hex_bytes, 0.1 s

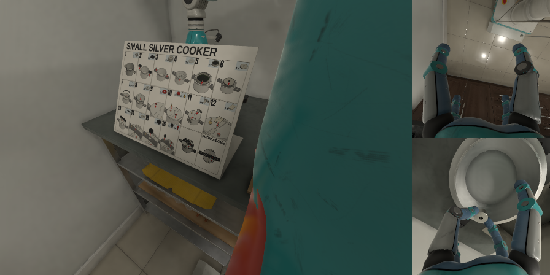R -36 129 634, 0 100 0, -49 0 -87, 17, tips 0 -15 123, 75 0 122, 0 15 122, -85 0 118. L -342 123 -232, 0 100 0, 87 0 50, 126, tips 0 73 123, 73 0 123, 0 -73 123, -73 0 123. Base. Head -60 38. Camera 292, 0 62 79, 100 0 0

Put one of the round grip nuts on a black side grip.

800800800800800800FBC8008008008008008008008008008008008008008008008008008000008008008008008008008008008008008008008C08017FD800800
